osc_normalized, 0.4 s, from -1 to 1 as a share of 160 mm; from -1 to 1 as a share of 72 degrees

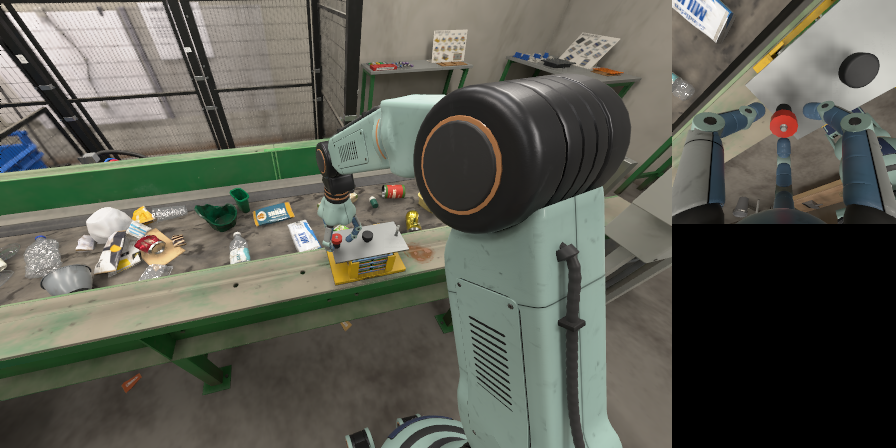R 486 91 130, 0 1 -100, -93 -38 0, 50, tips 0 -33 147, 29 17 146, -29 16 147. Base. Camera 51 192 639, 69 -16 -71, -22 -97 0

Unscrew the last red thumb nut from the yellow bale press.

[0.000, 0.000, 0.000, 0.000, 0.000, 0.000, 0.69, 0.000, 0.074, -0.006, -0.065, -0.040, -0.008, 0.071, -0.041, -0.010, 0.000, 0.000, 0.000]
